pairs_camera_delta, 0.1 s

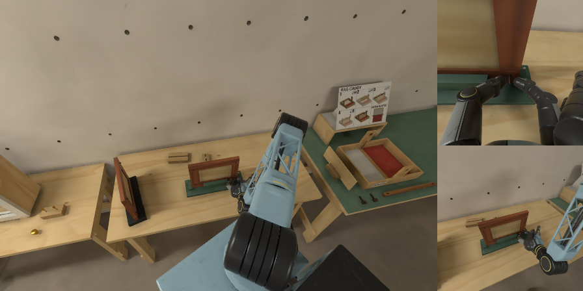R 107 224 1307, -15 -34 93, 99 -13 11, 14, tips 0 -20 176, 30 125 157, 0 17 178, -30 125 157. Camera 1180, 0 -67 -74

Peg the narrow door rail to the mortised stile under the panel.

position x=+2 y=+3 z=-3 thumb thumb_x=+0 thumb_y=+0 thumb_z=+0 index index_x=+0 index_y=+0 index_z=+0 middle middle_x=+0 middle_y=-1 middle_z=+0 ring ring_x=+0 ring_y=+1 ring_z=-1
